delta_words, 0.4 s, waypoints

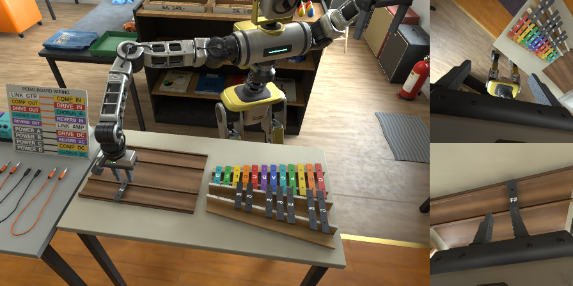R -312 755 596, 1 100 0, -99 1 15, 32. L 437 315 750, 0 100 0, -94 0 -34, 110. Base. Camera 852, 0 70 71, 100 0 0

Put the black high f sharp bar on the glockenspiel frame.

R left 31 down 49 away 4 tipaway 0 L right 0 B500500500
